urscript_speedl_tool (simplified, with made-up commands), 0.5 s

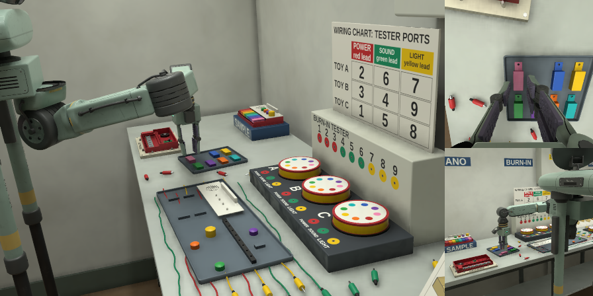R -149 473 1458, 0 100 0, 93 0 37, 30. Base. Camera 522, -3 31 95, 100 9 0

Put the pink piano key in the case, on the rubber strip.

speedl(in_tool([0.000, -0.001, 0.034, 0.00, 0.00, 0.00]), a=5)
rq_move(190)
set_base([0.000, 0.000, 0.000])
